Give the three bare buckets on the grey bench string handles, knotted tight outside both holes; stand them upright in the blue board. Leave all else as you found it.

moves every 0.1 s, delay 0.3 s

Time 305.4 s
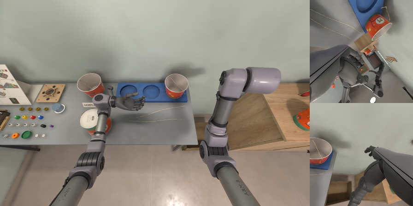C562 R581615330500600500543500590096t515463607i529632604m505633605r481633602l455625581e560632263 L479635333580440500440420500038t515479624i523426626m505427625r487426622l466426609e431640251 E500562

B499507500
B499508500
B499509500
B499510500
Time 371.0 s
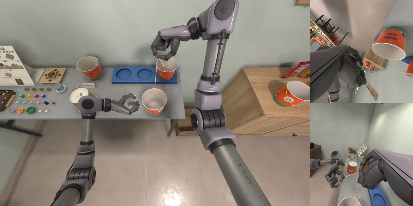C562 R504579343458586472412468534000t515541608i521550610m505545562r488543556l472540551e547596288 L478630327573503568447439559005t515468609i522440610m505457575r489460566l473463559e426645239 E500562

hold
hold
hold
hold
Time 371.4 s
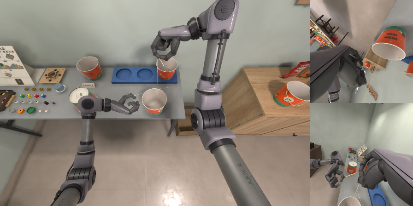C562 R504579343458586472412468534000t515541608i521550610m505545562r488543556l472540551e547596288 L478630327573503568447439559005t515468609i522440610m505457575r489460566l473463559e426645239 E500562

hold
hold
hold
hold
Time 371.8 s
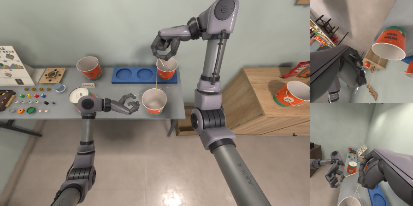C562 R504579343458586472412468534000t515541608i521550610m505545562r488543556l472540551e547596288 L478630327573503568447439559005t515468609i522440610m505457575r489460566l473463559e426645239 E500562

hold
hold
hold
hold
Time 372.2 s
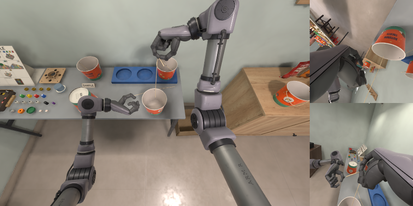C562 R504579343458586472412468534000t515541608i521550610m505545562r488543556l472540551e547596288 L478630327573503568447439559005t515468609i522440610m505457575r489460566l473463559e426645239 E500562

hold
hold
hold
hold
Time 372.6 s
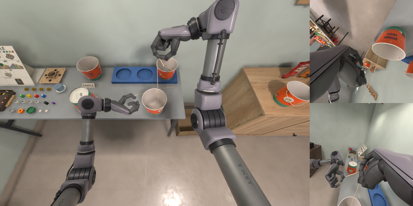C562 R504579343458586472412468534000t515541608i521550610m505545562r488543556l472540551e547596288 L478630327573503568447439559005t515468609i522440610m505457575r489460566l473463559e426645239 E500562

hold
R499506500 L501502498502501500500
R499514500500500499500 L501505496504502501500
R498527500500500498500 L503509492507503502500
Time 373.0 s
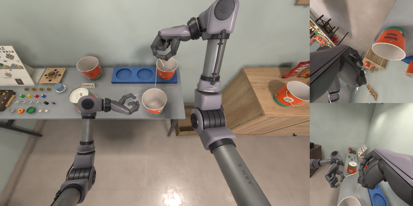C562 R504579343458586472412468534000t515541608i521550610m505545562r488543556l472540551e547596288 L478630327573503568447439559005t515468609i522440610m505457575r489460566l473463559e426645239 E500562

R497538501500500498500 L504513488510504502500
R496545501500500498500 L505515486512505502500
R496547501500500497500 L505516486513506502500
R496548501500500497500 L505516487513506503500
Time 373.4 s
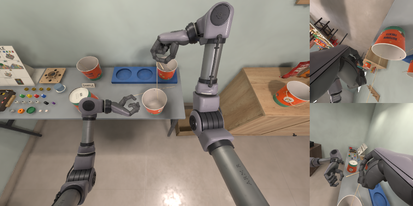C562 R503587344460587472411470534000t515541608i521550610m505545562r488543556l472540551e545602286 L479633325575499566450433556005t515468609i522440610m505457575r489460566l473463559e426647234 E500562

R496547501500500497500 L506517489513505503500
R497547501499501496500 L507517493512505502500
R498548502499501496500 L507518498511505502500
R498549503499501497500 L507519501510505502500
